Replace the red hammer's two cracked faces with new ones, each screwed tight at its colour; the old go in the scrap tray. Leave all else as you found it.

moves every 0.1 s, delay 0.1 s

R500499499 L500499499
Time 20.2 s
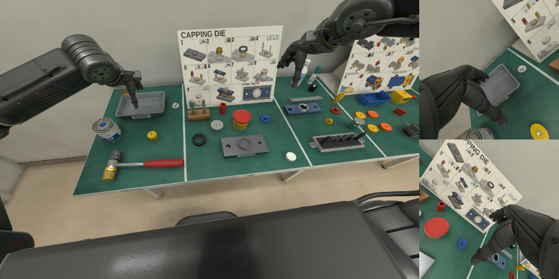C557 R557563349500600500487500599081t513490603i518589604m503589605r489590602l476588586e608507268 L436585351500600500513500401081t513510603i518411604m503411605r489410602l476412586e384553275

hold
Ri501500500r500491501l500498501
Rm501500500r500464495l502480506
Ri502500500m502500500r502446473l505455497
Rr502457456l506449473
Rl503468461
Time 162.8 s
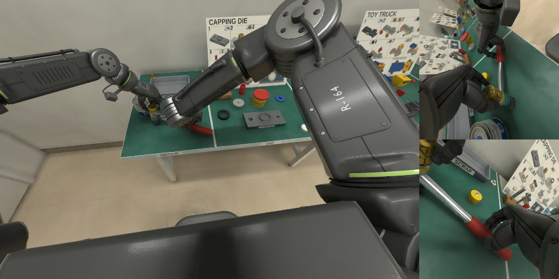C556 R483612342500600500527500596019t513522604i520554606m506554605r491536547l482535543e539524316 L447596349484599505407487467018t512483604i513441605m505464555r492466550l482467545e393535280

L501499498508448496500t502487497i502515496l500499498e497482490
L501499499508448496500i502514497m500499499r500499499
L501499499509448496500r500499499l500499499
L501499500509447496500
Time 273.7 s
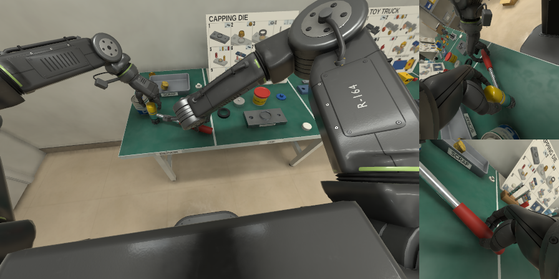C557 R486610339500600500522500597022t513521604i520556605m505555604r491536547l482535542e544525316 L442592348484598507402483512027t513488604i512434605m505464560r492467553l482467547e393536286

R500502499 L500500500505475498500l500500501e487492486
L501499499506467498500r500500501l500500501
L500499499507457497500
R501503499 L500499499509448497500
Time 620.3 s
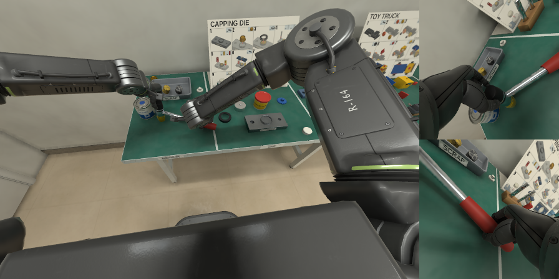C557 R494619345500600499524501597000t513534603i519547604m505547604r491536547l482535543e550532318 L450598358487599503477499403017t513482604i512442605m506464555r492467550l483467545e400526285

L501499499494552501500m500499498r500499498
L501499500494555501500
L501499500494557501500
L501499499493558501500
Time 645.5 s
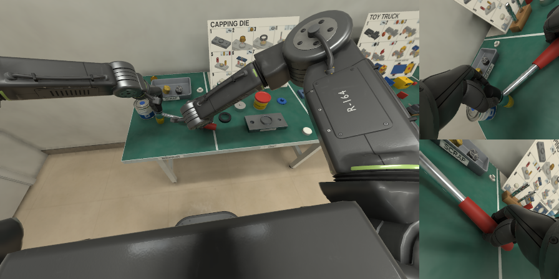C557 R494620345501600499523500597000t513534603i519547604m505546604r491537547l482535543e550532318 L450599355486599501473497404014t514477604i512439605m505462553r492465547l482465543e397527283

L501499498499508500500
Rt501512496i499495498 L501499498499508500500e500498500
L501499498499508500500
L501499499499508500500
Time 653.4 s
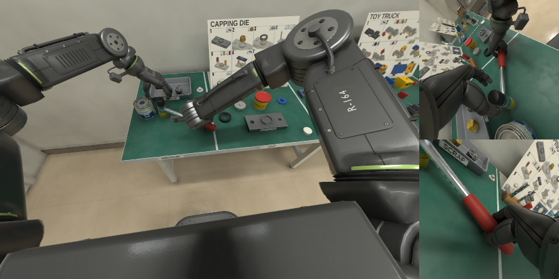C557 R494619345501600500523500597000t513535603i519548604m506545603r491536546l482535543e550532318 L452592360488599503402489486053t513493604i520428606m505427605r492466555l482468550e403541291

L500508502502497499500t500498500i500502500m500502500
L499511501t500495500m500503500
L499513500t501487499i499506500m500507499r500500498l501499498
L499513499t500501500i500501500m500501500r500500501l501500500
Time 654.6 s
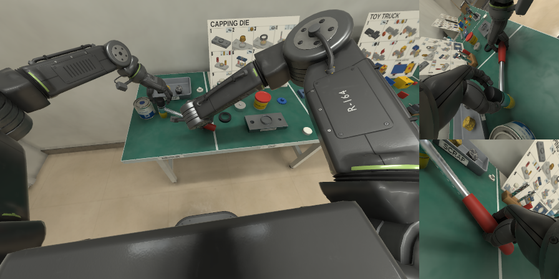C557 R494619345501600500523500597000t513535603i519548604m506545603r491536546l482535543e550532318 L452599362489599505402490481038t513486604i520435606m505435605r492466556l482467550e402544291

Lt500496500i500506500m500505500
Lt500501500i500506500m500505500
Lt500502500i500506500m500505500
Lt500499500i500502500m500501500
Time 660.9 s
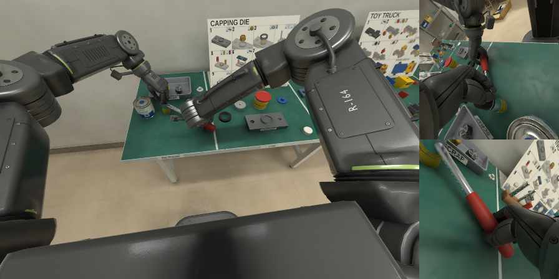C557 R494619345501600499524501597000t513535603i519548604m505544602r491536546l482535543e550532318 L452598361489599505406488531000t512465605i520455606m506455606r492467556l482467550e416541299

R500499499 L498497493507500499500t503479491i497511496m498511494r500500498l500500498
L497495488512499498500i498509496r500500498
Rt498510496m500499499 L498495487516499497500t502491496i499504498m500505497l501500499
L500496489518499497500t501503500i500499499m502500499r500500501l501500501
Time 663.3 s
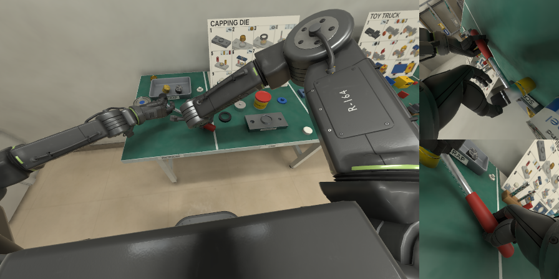C557 R494619345501600499524501597000t513535603i519548604m505544602r491536546l482535543e550532318 L454599358502523597401487505053t513494604i520428605m505428605r492467555l482467550e382568264

hold
hold
L499501500503499500500
hold
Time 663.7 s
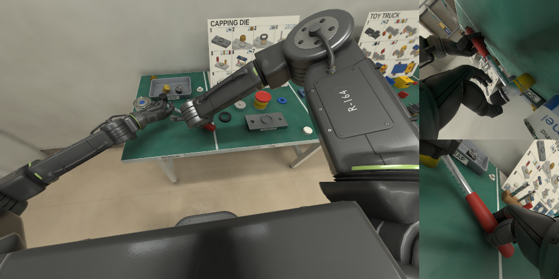C557 R494619345501600499524501597000t513535603i519548604m505544602r491536546l482535543e550532318 L454600359501511599401488502053t513494604i520428605m505428605r492467555l482467550e384580259

hold
L501499499
hold
hold
Lt500499500i500501500
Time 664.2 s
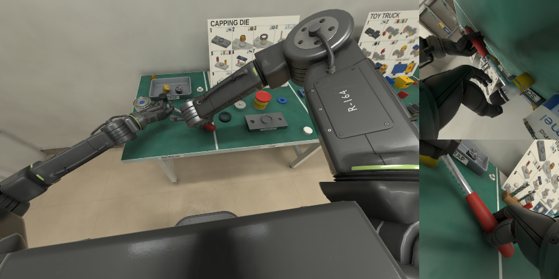C557 R494619345501600499524501597000t513535603i519548604m505544602r491536546l482535543e550532318 L453600359500510599401489501053t513494604i520428605m505428605r492467555l482467550e384581258

L501499501
L501499503
L501499505
L501499507
L501499507
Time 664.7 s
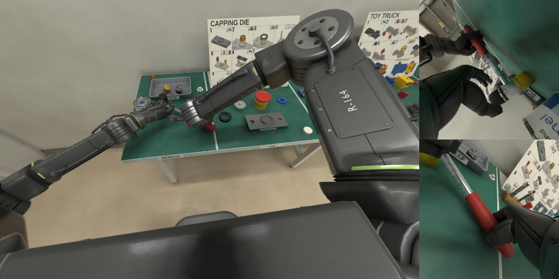C557 R494619345501600499524501597000t513535603i519548604m505544602r491536546l482535543e550532318 L453600360500510599401489501052t513493604i520429605m505428605r492467555l482467550e385581259

L501498507
L500498507
L501498507
L501498507
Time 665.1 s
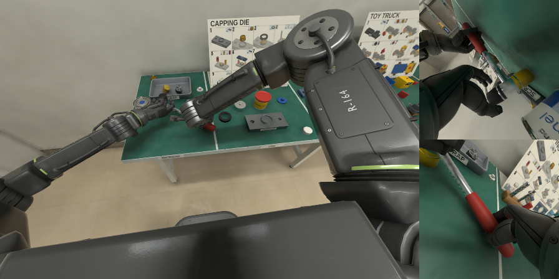C557 R494619345501600499524501597000t513535603i519548604m505544602r491536546l482535543e550532318 L453600363500510599401489501052t513493604i520429605m505428605r492467555l482467550e385580261

Rt498509496m500498499 L501498507
L501499507
L501499506
L500499506
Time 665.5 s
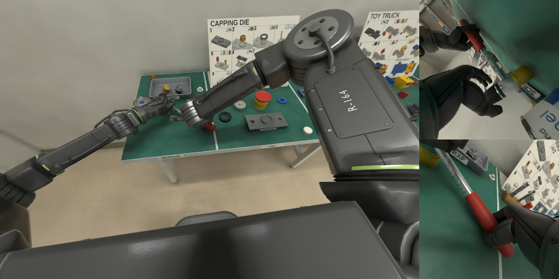C557 R494619345501600499524501597000t513535602i519547604m505543602r491536546l482535543e550532318 L453600365500510599401489502052t513493604i520429605m505428605r492467555l482467550e386579263

L500499507
L501498507
L501498507
L501499507
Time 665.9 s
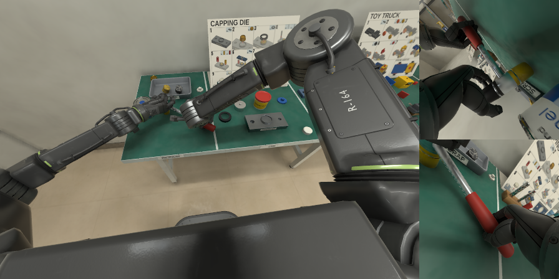C557 R494619345501600499524501597000t513535602i519547604m505543602r491536546l482535543e550532318 L453599368500510599401489501052t513493604i520429605m505428605r492467555l482467550e387579265

L501499507
L501499506
hold
hold
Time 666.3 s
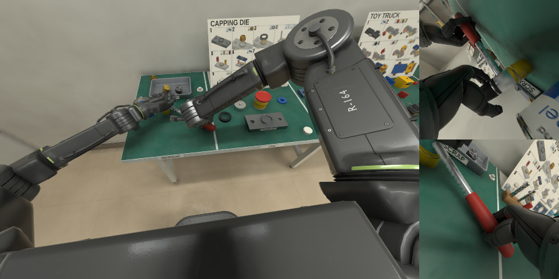C557 R494619345501600499524501597000t513535602i519547604m505543602r491536546l482535543e550532318 L453599370500510599401489501052t513493604i520429605m505428605r492467555l482467550e388578267

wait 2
Lt500494500i500505500m500505500
hold
Li500505500m500505500
Lt500496500i500505500m500505500
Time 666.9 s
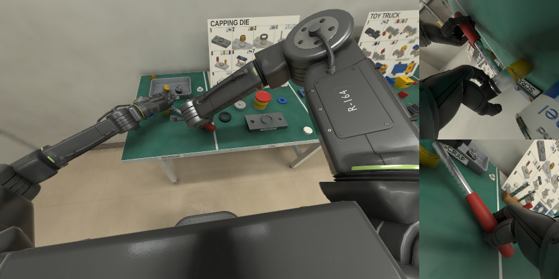C557 R494619345501600499524501597000t513535602i519547604m505543602r491536546l482535543e550532318 L453600370500510599401489501045t513489604i520432605m505431605r492467555l482467550e388578268

Lt500496500i500505500m500505500
Lt500496500i500505500m500505500
Lt500496500i500505500m500505500
Lt500496500i500505500m500505500
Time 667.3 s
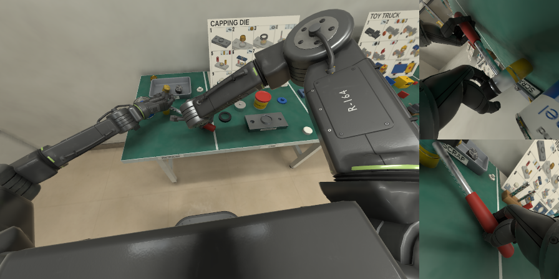C557 R494619345501600499524501597000t513535602i519547604m505543602r491536546l482535543e550532318 L453600370500510599401489501034t513485604i520438605m505437605r492467555l482467550e388578268

Lt500496500i500505500m500505500
Lt500496500i500505500m500505500
Lt500496500i500505500m500505500
Lt500496500i500505500m500505500
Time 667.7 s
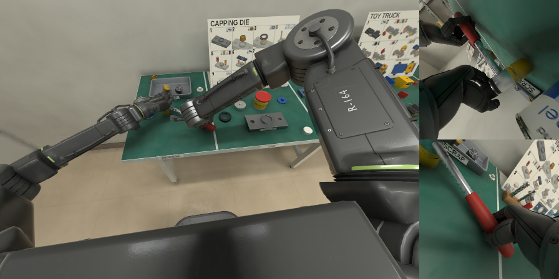C557 R494619345501600499524501597000t513535602i519547604m505543602r491536546l482535543e550532318 L453600370500510599401489501024t513480604i520444605m505443605r492467555l482467550e388578267

Lt500496500i500505500m500505500
Lt500496500i500499500m500505500
Lt500501500i500499500m500505500
Lm500505500
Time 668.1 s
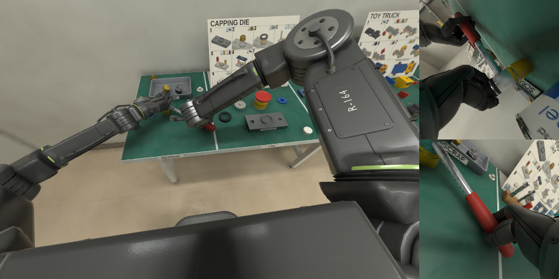C557 R494619345501600499524501597000t513535602i519547604m505543602r491536546l482535543e550532318 L453599370500510599401489501016t513477605i520447606m505450605r492467555l482467550e388578268

Lm500505500
Lm500505500
Lt500495499i499504499m500501499
Lt501488497i499507498m500503497r500499499l500500499
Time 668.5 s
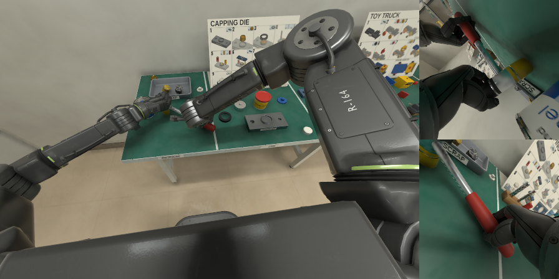C557 R494619345501600499524501597000t513535602i519547604m505543602r491536546l482535543e550532318 L453600370500510599401489501015t513478604i520446606m505455606r492467555l482467550e388578268

Lt501486497i499507498m500504497r500500497l500500498
hold
Li499506498m499504498r500500498l501500498
Lt501488497i499507498m499505498r500500498l501500498
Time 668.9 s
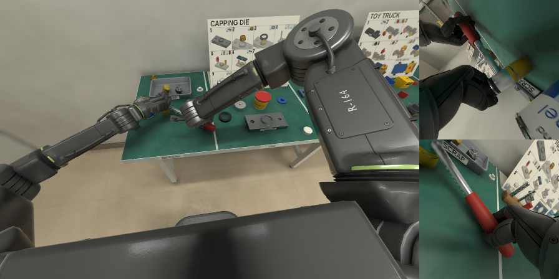C557 R494619345501600499524501597000t513534602i519547604m505543602r491536546l482535543e550532318 L453600370500510599401489501009t513474604i520449605m506456604r492466553l482467548e388578268

Lt501486496m499506497r500500498
L501498498t502485495i499508498r500500498l500500498
L500497496501498500500r500500498l500500498
L499496493501497500500r500500498
L497496489501495500500r500499498l500499498
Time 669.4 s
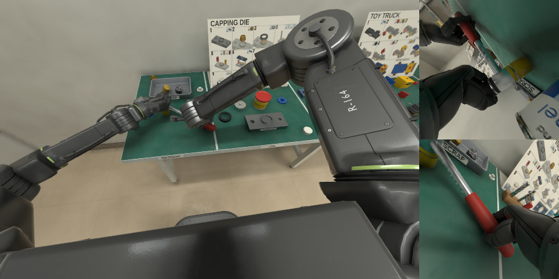C557 R494619345501600499524501597000t512534602i519547604m505543602r491536546l482535543e550532318 L453599370500510599401489501007t513473603i520449605m505457604r492466550l483467545e388578267

L496496487500493500500
L495498484500492500500
L495498483500491500500
L495499483501491500500t501486496i499508497m500504498r499499499l500499499
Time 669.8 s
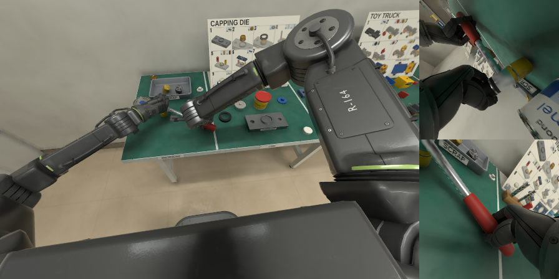C557 R494619345501600499524501597000t511534602i519545604m505543602r491537547l482535543e550532318 L451599366493510599401489494007t513472603i520449605m505457604r492466548l482466543e387582263

Rt501510497i500497499m500498499 L496499485501492500500
L497501488501494500500
Rt502512496i500499499 L499501491500495500500
hold
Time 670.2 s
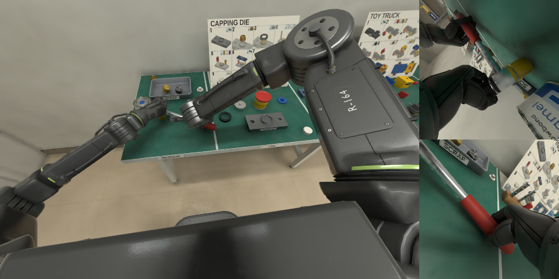C557 R494619345501600499523501597000t510532603i520544603m505543602r491537547l482535543e550532318 L449599362485510598402489486006t513472603i520449605m505457604r491465547l482465543e388587258

Rt503513496
Rm499497498 L501500498
Rt503512496
hold
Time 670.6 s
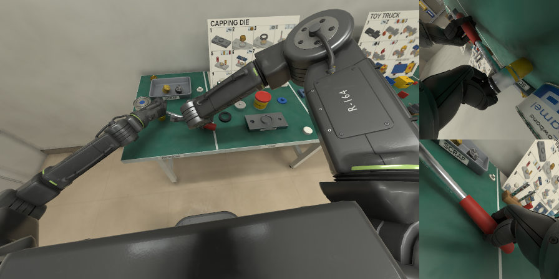C557 R494619345501600499523500597000t511533603i519545603m505543602r491537547l482535543e550532318 L449599362483510598402489484007t513473604i520449605m505457604r491465547l482465543e388588257

Rm500497498 Lt500486495m500503499r500499499
Rt504512496
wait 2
Lt501483493i498510496m500505497
Rm500496497 Lt503472486i497516493m499511493r500500501l500500501
Lt504467482i497518492m499513492
hold
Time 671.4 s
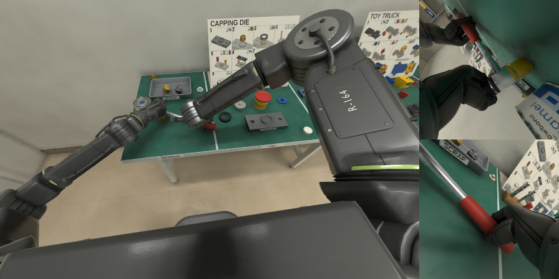C557 R494619345501600499523500597000t512533603i520545603m504544602r491537547l482535543e550532318 L449599362483510598402489484004t513471602i520451604m505458603r491464547l482465543e388588257

Li495517493m499510495r500500499
Ri499499500 L501501498500500501500l500500499
L501501498m500508496
hold
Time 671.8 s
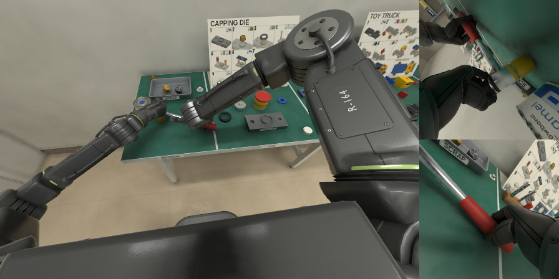C557 R494619345501600499523501597000t512533603i519545603m505544602r491537547l482535543e550532318 L449599362483510598402490484002t514470602i525452603m505460602r491464547l482465543e388589257

hold
L502501498500503502500i492518492m500510494
L502501498500505502500i492519491m501507496
L502501498499507502500
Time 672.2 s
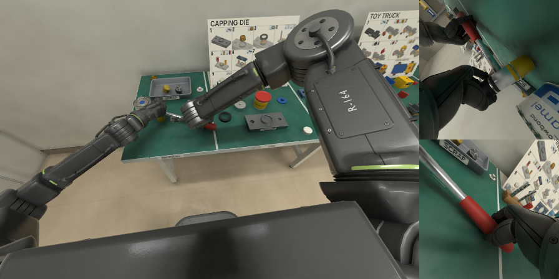C557 R494619345501600499523501597000t512533603i519546603m505544602r491537547l482535543e550532318 L449599362483510598402490484000t514470602i523451604m504462602r491464547l481465542e388588257

L502500498499508501500
L503499498499508501500
Rt504512495m500495496 L502499498499508501500
L503499498499509501500
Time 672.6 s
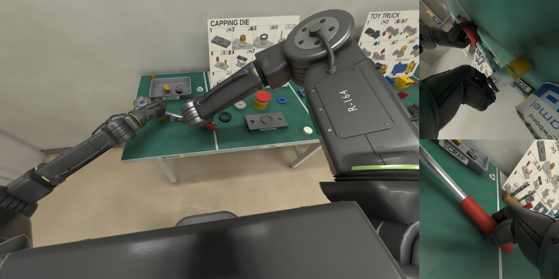C557 R494619345501600499524500597000t512533603i519546603m505544602r491537546l482535543e550532318 L449600362490511599401489492000t512469601i518451603m504461602r491464547l481465542e386584258

L502499497499509501500
L503499497499509500500
L502500497499508500500t505472485
L502500497499506500500
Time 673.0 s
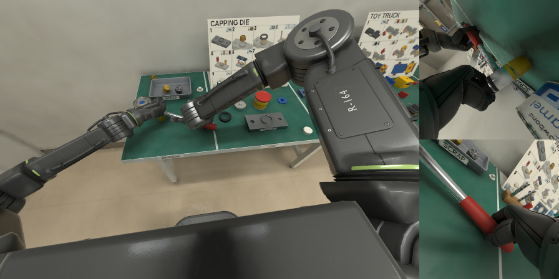C557 R494619345501600499524500597000t513534603i519546603m505544602r491537547l482535543e550532318 L450600362499512599401488500000t512467601i518451603m504462602r491464547l481465542e384578260

hold
hold
Lt504473486
Rm499494496
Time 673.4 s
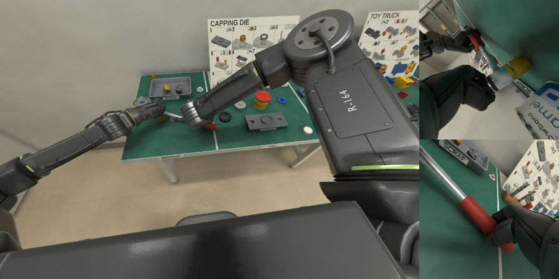C557 R494619345501600499523500597000t513534603i519546603m505544602r491537546l482535543e550532318 L450600362503512599401488505000t512467600i518451603m504462602r491464547l481465542e383574261

hold
hold
L503499498500503501500
L503499498500505501500
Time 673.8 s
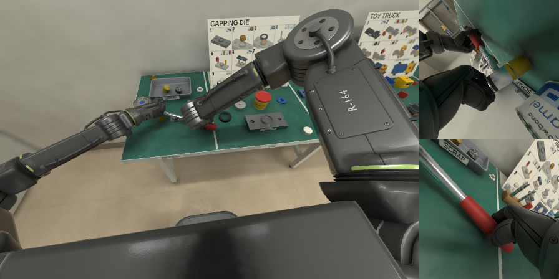C557 R494619345501600499523500597000t513534603i519546603m504544602r491537546l482535543e550532318 L450600362503513599401488505000t512467600i518451603m504462602r491464547l481465542e383574261

L503500497499507501500
L503500497499508500500t503474487m501506497
L503499497499508500500
L503499497499508500500
